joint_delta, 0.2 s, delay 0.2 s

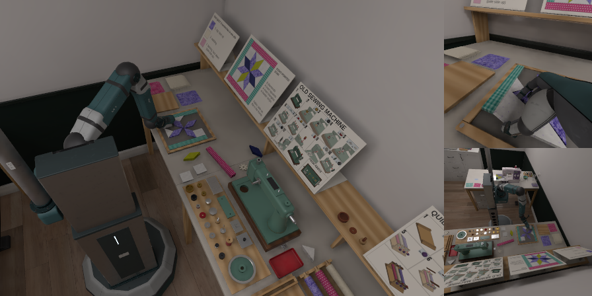R joints 53 60 111 -40 49, 437 -433 39, 56 1 -83, 1 -100 0, 36, tips 15 12 125, 15 82 126, 7 44 68. Torso joints 687. Base. Camera -788 -116 1247, 57 -33 -75, -44 -90 7

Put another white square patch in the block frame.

R495512489495507485t500502500i500497500m500500500
